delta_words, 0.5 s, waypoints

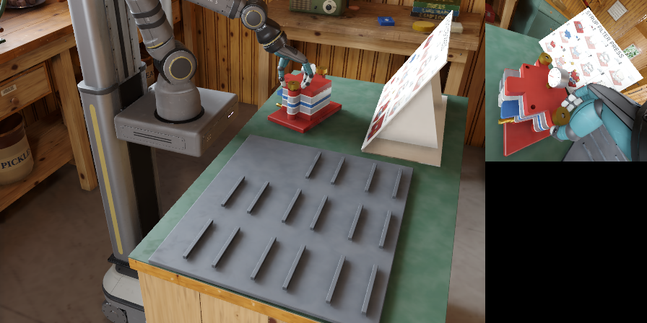R 134 532 1195, 0 100 0, 100 0 -4, 39, tips 12 13 104, 17 65 106, 3 65 105. Base. Camera 657, 0 55 84, 100 1 0

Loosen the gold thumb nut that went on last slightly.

R down 1 near 1 cw 27 close 29t502520497i500481497m500487498
